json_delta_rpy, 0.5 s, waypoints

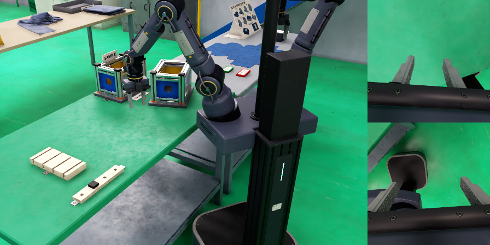R 332 -295 351, 0 0 -100, 0 -100 0, 110. L 278 459 149, 0 -1 -100, 9 -100 1, 50. Base. Camera -1194 837 888, 81 -33 -49, -38 -92 0

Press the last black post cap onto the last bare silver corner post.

{"right": {"position": {"x": -0.2, "y": 0.4, "z": 0.2}, "rotation": {"roll": 0.0, "pitch": -0.1, "yaw": 0.0}}, "left": {"position": {"x": -148.8, "y": 129.8, "z": -36.9}, "rotation": {"roll": 0.4, "pitch": 0.3, "yaw": 15.1}}, "base": {"forward": 0.1, "left": 0.0, "turn_left": 0.0}}
